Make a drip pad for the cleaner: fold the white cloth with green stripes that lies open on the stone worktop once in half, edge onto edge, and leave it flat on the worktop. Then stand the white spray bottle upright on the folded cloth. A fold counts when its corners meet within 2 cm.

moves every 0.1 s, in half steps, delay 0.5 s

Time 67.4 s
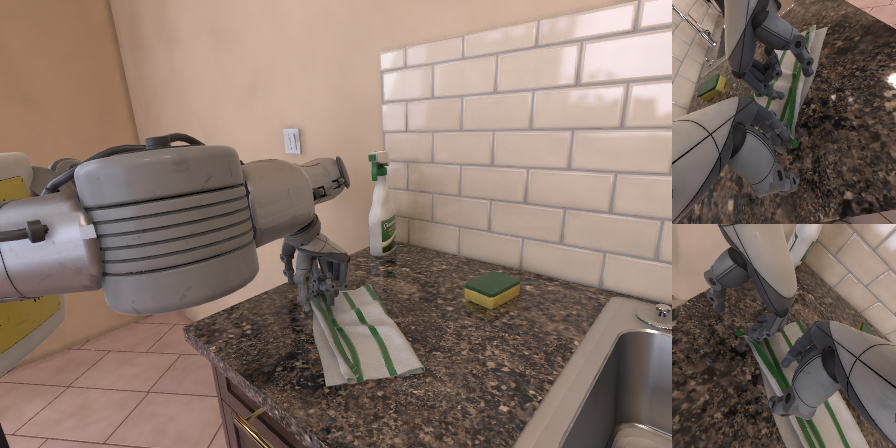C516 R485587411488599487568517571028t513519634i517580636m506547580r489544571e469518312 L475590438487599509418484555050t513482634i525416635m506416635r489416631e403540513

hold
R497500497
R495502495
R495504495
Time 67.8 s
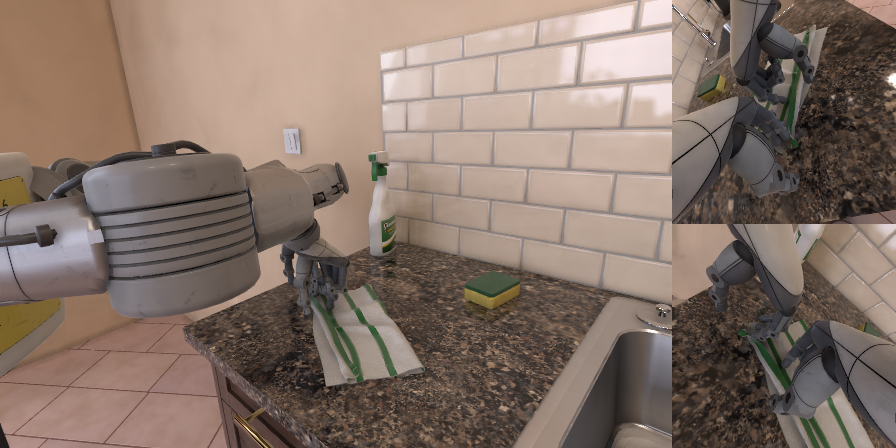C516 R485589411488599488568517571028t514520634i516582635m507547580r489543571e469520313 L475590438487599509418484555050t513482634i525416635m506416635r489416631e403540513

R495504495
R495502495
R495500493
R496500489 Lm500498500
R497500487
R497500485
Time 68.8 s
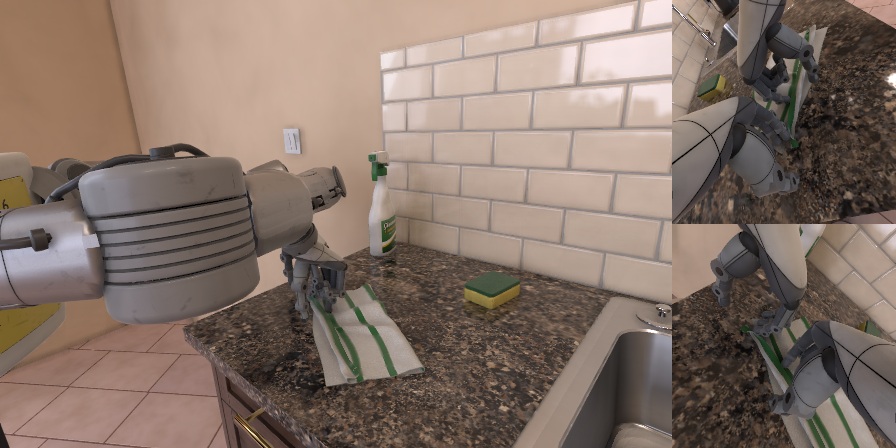C516 R484590410489599488568517571028t514520634i516582635m506547580r489543571e469520312 L475590438487599509418484555050t513482634i525416635m506416635r489416631e403540513

R499500477
R499500477 Lm500499501
R499500477i499498500 Li499499501
R501498478
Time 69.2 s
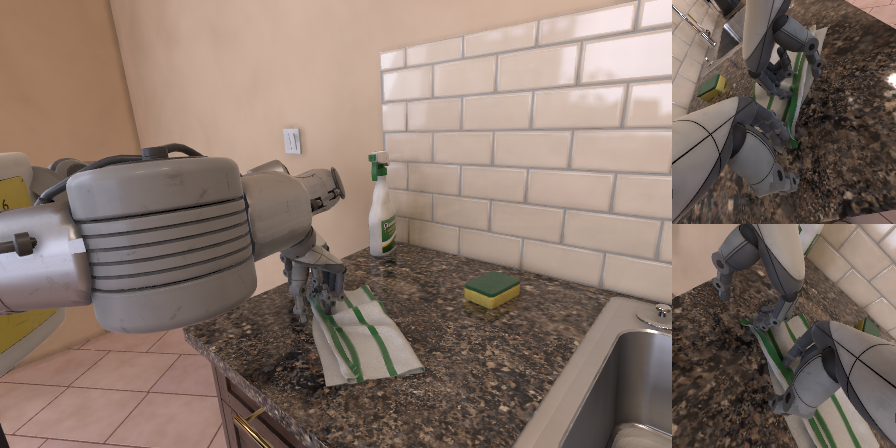C516 R484590407489599488568517571028t514520634i516583636m506547580r489543571e469520309 L475590438487599509418484556050t513482634i525416635m506416635r489416631e403540513

R502500480 Lm499499501
R501500486i500498500
R500500490 L496504501i500499500
R500500492
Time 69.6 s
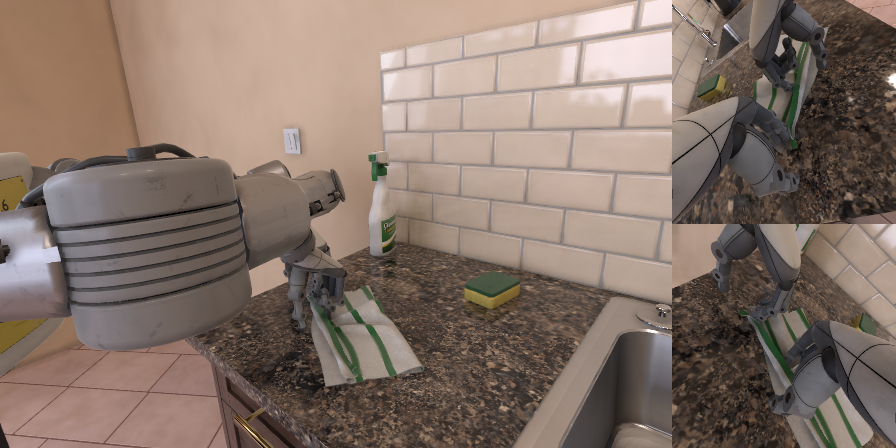C516 R483590402489599488568516571028t514520634i517583636m506547580r489543571e469519304 L476590438487599509418484556049t513482634i525417635m507416635r489416631e403540513

L498502500i500499500
Lm500499500
R498498498 Lm500499500
Ri499500499 Li501499500m500499500
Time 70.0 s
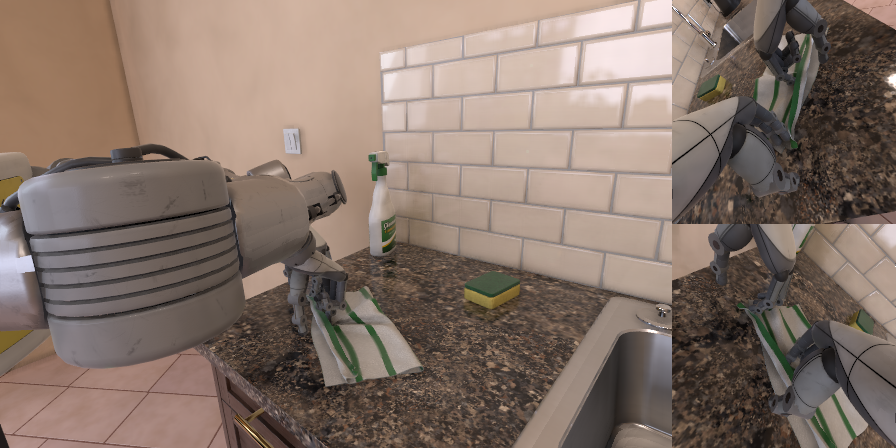C516 R484590399489599488568516571028t514520634i516582636m506547580r489543571e469519301 L475590437487599509418484556049t513482634i524417636m506416636r489416631e403540513

R498496498 L496504499
R498494498 Li500498499m501500500
R498492498 L496502499m500500501
R499494496i500500501 Li500498500m500500501
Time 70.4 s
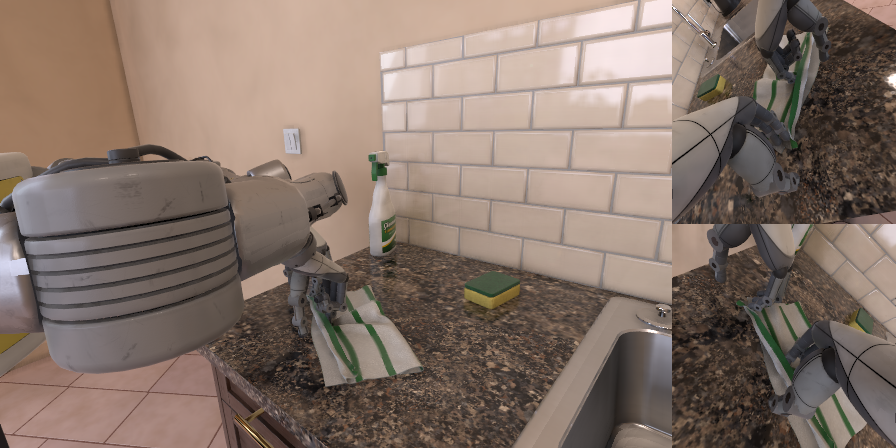C516 R484590398488599488568517571028t514520634i516581636m506547580r489543571e469519300 L475590438487599509419484556049t513482634i524417636m506416635r489416631e403540513

R500496492
R501498486
R502498484 L496504499m500499500
R502500482
R502500480 L496502499i500500501
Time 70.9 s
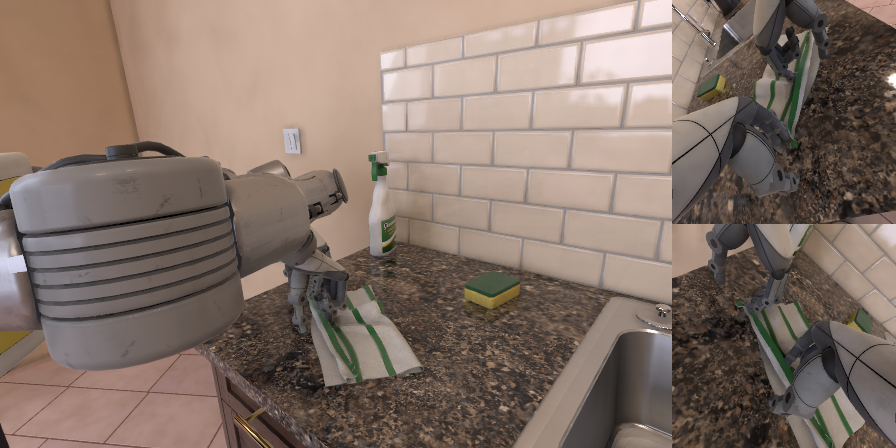C516 R484589397488599488568517571028t514520634i516581635m506547580r489543571e469519300 L475590438487599509418484556050t513482634i525416635m507416635r489416631e403540513

R505498479
R505498477
R506498475 Li501500500
R504498472 L496504499
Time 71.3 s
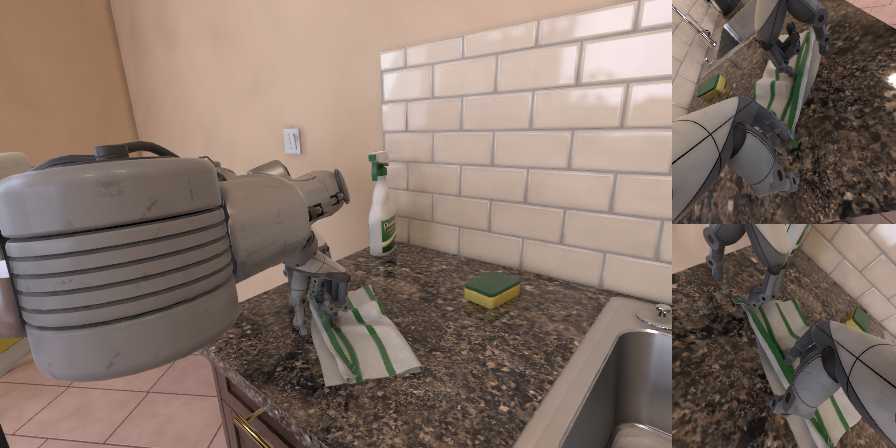C516 R485589395488599488568517571028t514520634i516582636m506547580r489543571e469519298 L475590438487599509418484556050t513482634i525416635m507416635r489416631e403540513

R506498473
R507498471
R507498471
R507498471
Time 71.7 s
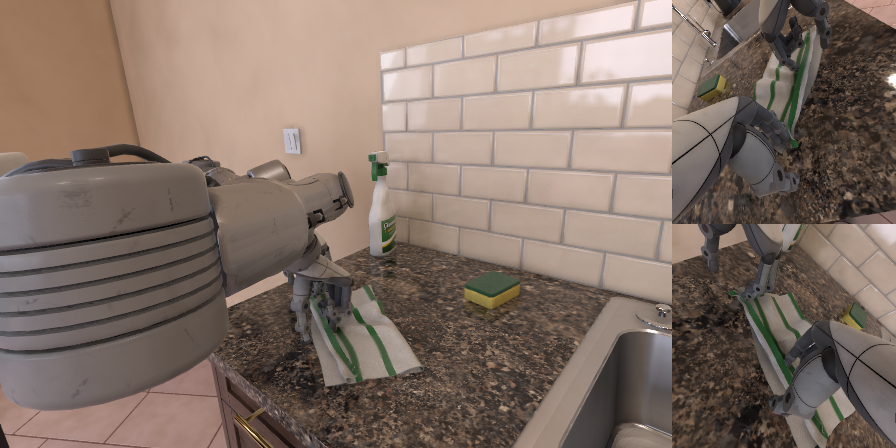C516 R486589390489599488568517571028t514520634i516582636m506547580r489543571e469519294 L475590438487599509418484555050t513482634i525416636m507416635r489416631e403540513

R506498473 Lm499500500
R507498471 Li500499500
R507498471
R507498471
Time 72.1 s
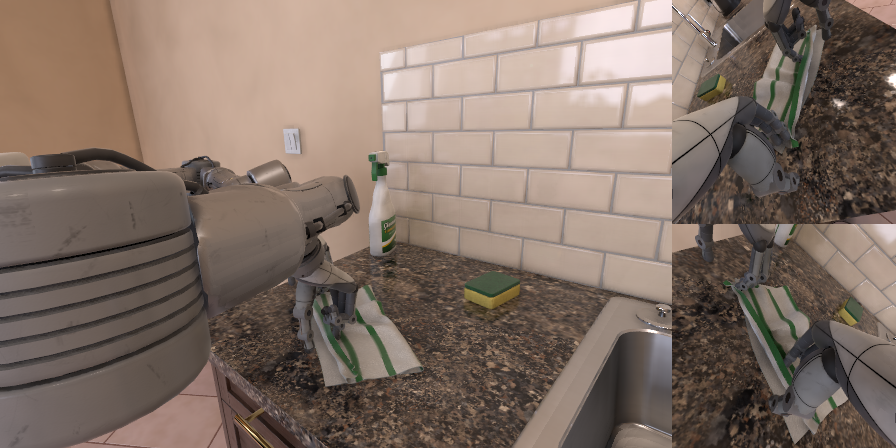C516 R488589385489599488568517571028t514520634i516582636m506547580r489543571e468519288 L475590438487599509418484555049t513482634i525416636m507416635r489416631e403540513

R507498471
R506498473 Lm501500500
R506500475
R505500479
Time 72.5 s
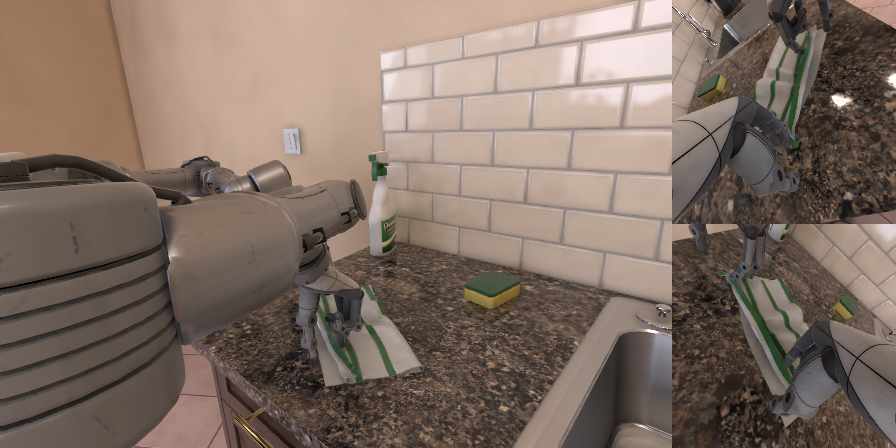C516 R489589379488599488568517571028t514520634i516582636m506547580r489543571e467519283 L475590438487599509418484555049t513482634i525416635m506416635r489416631e403540513

R504500480 Lm500499501
R504498482
R502498484
R501498486 Li499500500
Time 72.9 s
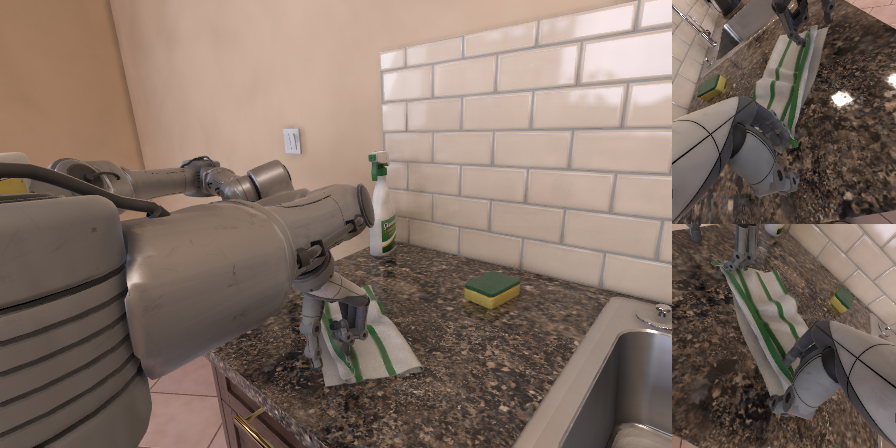C516 R491589373489599488568517571028t514520634i516582636m506547580r489543571e466519277 L475590438487599509418484555049t513482634i525416635m506416635r489416631e403540513

R503498488
R502498490
hold
Lm500499500
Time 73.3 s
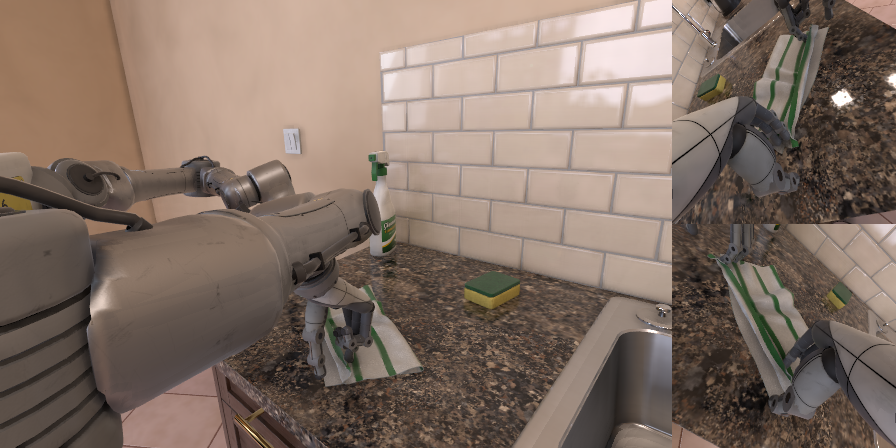C516 R492589370488599488568517571028t514520634i516582636m506547580r489543571e464519274 L475590438487599509418484555049t513482634i525416635m506416635r489416631e403540513

hold
hold
R499502504t500501500i500497500 Li501500500
R500504508t500505499i501493499m500500498r500500499
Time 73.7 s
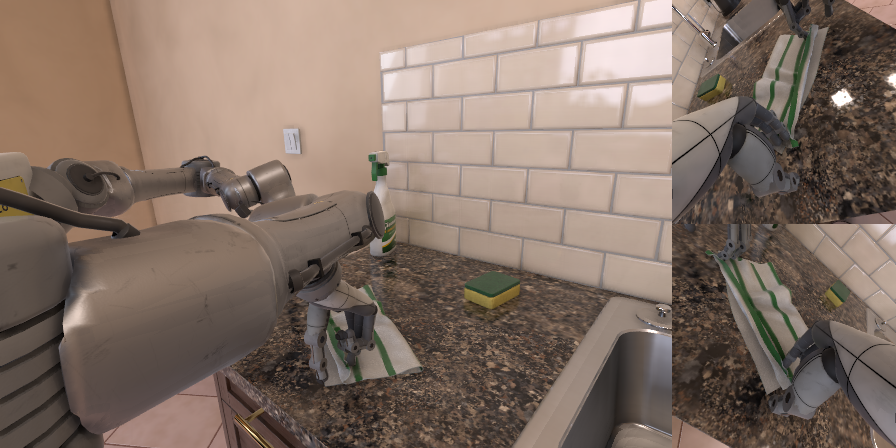C516 R493589367488599488568517571028t514520634i516582636m506547580r489543571e464519272 L475590438487599509418484555049t513482634i524416635m506417635r489416631e403540513

R502506509t500501500i500497500m501500500r499500500
R503504507t501503500i500496500m500500501r500499500
R501502506t501503500i500497500m500500501r500500501
R499500504t501504500i500495500
R502500502t501503500i500496500 Li500499501
R502500502t501503501i500495500 Lm500499501
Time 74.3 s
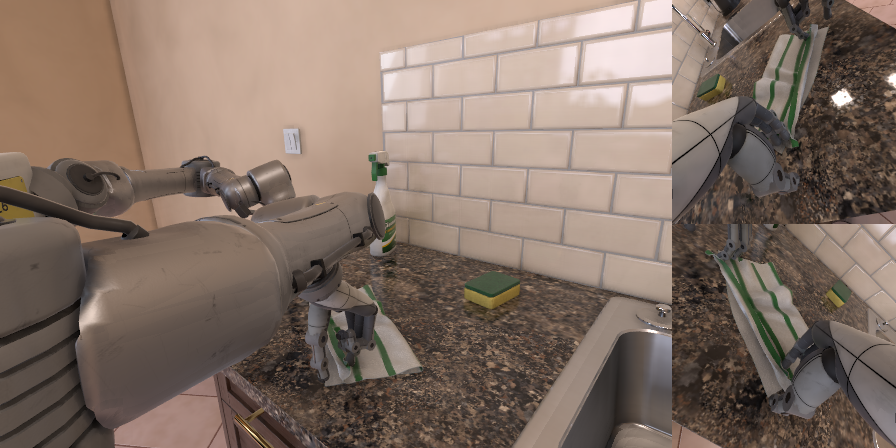C516 R493590369488599488568517571024t514522634i516578635m507547579r489544571e464520273 L475590438487599509418484555049t513482634i525417635m506416635r489416631e403540513

R502500502t501503501i500496500
R503500503t501504500i500495500r500500499
R503500503t501505500i500496500
Rt501505500i500496500
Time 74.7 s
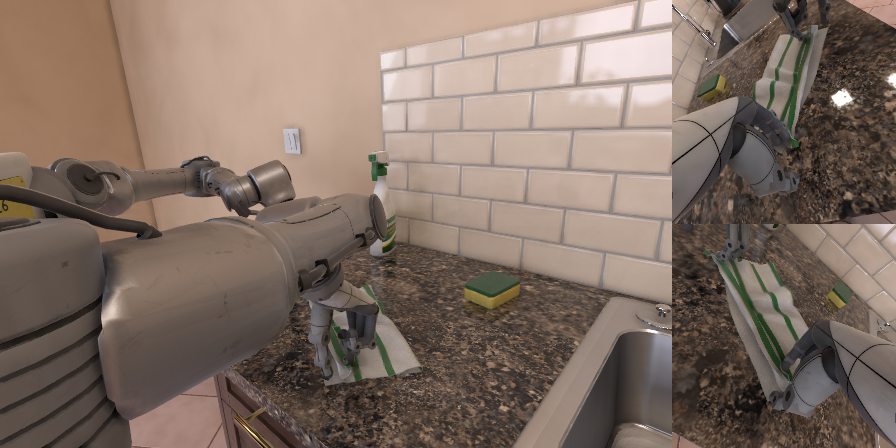C516 R494590370488599488568517571018t515526634i516574636m507547580r489543572e465520275 L475590438487599509418484555049t513482634i525417635m506416635r489416631e403540513

R502498500t501504500i500497500 Li500499500
R502498502t501505500i500496500
R502500502t501505500
R502500502t500502500i500499500 L498502500
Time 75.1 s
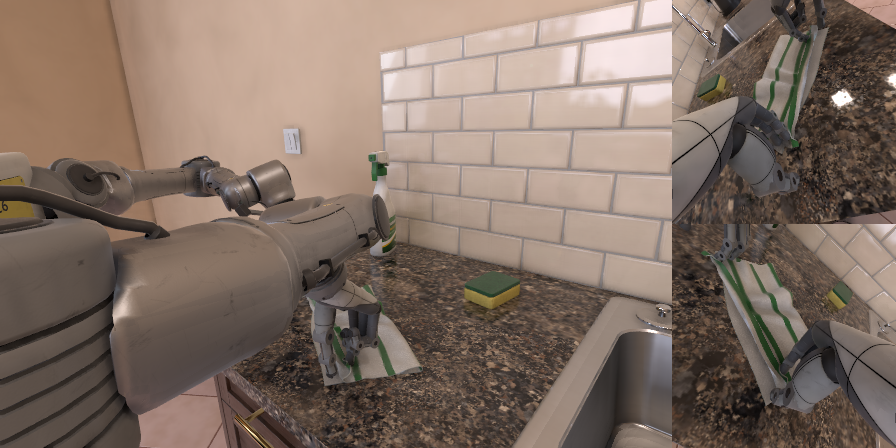C516 R495590371488599488568517571012t515530634i517568636m507547580r489543571e465521276 L475590438487599509418484555049t513482634i525417636m506416636r489416631e403540513

Rt500504499i501494499m500500499 Li500499500
Rt501508497i502490497m500500497r500500497
Rt501508497m500500496 L496504499
Rt500505499r500500497 Lm500498500
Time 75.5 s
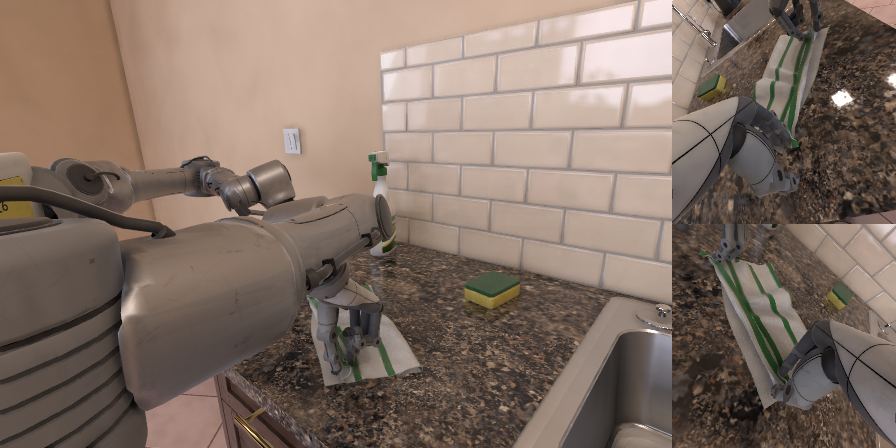C516 R496591372488599488568517571003t516535634i517564636m507547580r489543571e465521276 L475590438487599509418484555049t513482634i525417636m506416636r489416631e403540513

Rt500503499i500497499m500500497r500500497 L496502499
Rt500504499i500496499m500500497r500500497
Rt500503499i500497499m500500497r500500497 Li500499500
Rt500505499i501496499m500500497r500501497
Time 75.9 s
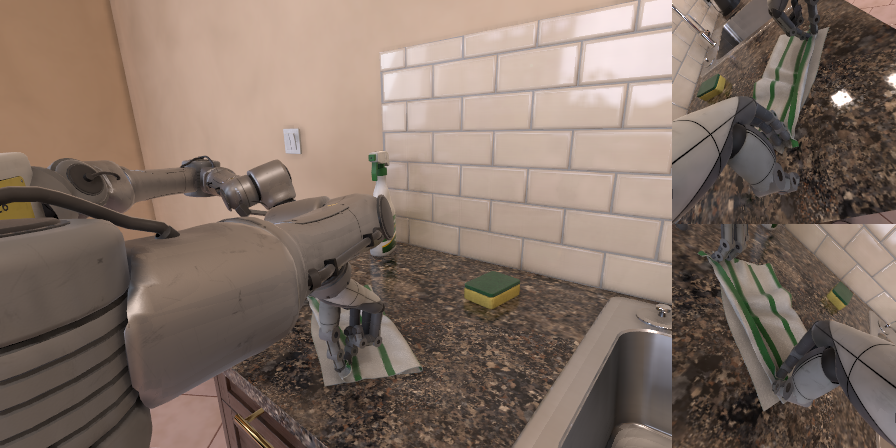C516 R496591372488599488568517571000t517541633i518557634m507547578r489543569e465521277 L475590438487599509418484556049t513482634i525417636m507417636r489416631e403540513

Rt501513496i502488495m500501497
Rt502523491i504479490 Lm500499500
Rt503525489i505476488m500501497r500501498
Rt503525489
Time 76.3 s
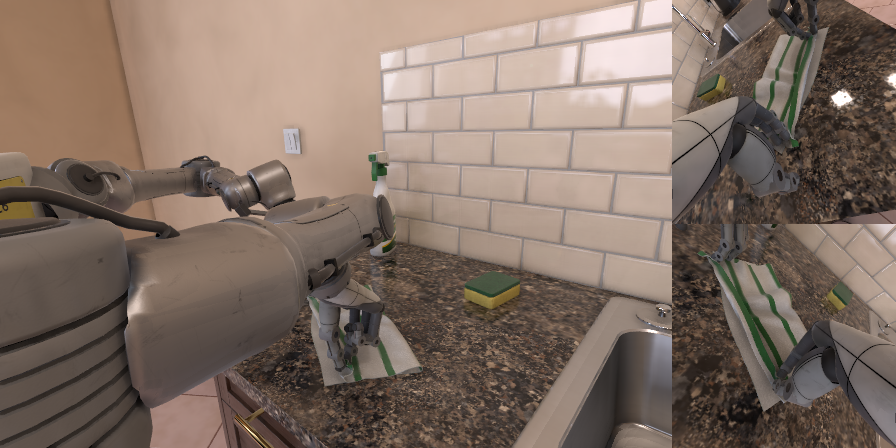C516 R496591372488599488568517571000t517541633i518556634m507547574r489543566e465521277 L475590438487599509418484555050t513482634i525416635m506416635r489416631e403540513

Rt503525489m500501498r500501498
Rt503526489i505476488r500501499
R498496500t503526489m500500499r500501499 L498504500
R498492500t503526489
R498490498t503526488m500500499 Lm500500501
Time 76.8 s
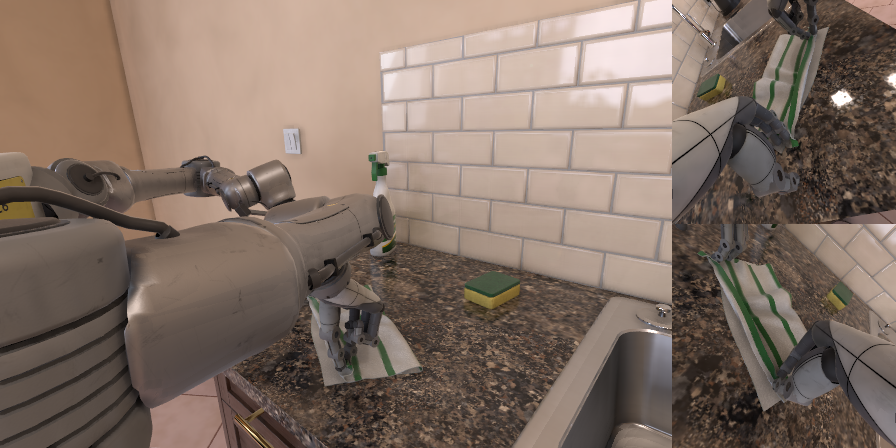C516 R496591372488599488568517571000t517542633i518556634m507548571r489545563e465521277 L475590438487599509418484555050t513482634i525416635m506416635r489416631e403540513

R498490498t503526488i505475487 L496502499
R498490500t503526488
R496490499t503526488
R496490499t503526488
